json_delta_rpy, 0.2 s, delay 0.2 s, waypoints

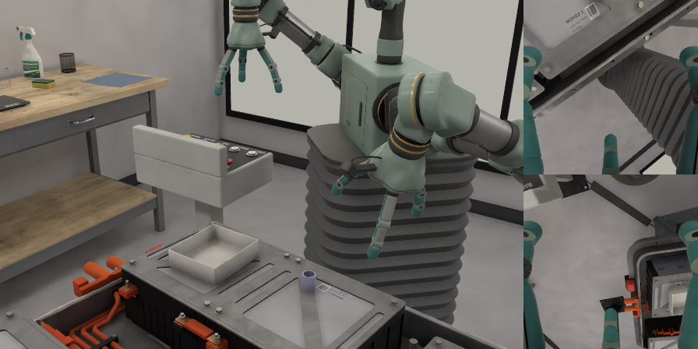R 383 9 357, 0 0 -100, 0 100 0, 142, tips 0 -82 147, 71 41 147, -71 41 147. L 236 539 251, 12 -35 -93, 63 -69 35, 142, tips 0 82 147, 71 -41 147, -71 -41 147. Camera 566 1371 681, -15 -91 -38, -99 16 0

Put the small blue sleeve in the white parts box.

{"right": {"position": {"x": -0.3, "y": -0.1, "z": 0.2}}, "left": {"position": {"x": 47.1, "y": -13.0, "z": -32.0}, "rotation": {"roll": 0.7, "pitch": 2.5, "yaw": -0.3}}}
